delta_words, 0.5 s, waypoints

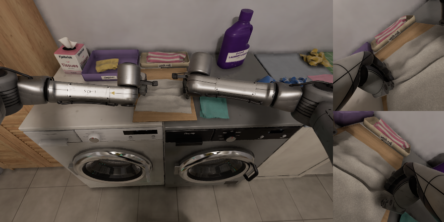R 98 525 568, 0 100 -8, -1 8 100, 26, tips 15 31 134, 25 73 135, 7 73 135, -11 72 131. L -110 528 575, 1 100 8, 1 8 -100, 0, tips 18 -47 131, 24 -62 134, 7 -62 134, -11 -60 131. Base. Head 0 49. Camera 548, 0 75 66, 100 0 0

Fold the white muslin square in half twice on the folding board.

R down 5 near 2 tipaway 7 close 6t501507499i499498500m500499500r500498500 L down 5 near 1 tipaway 0t500489496i499507498m500503499r500500500 B500500500
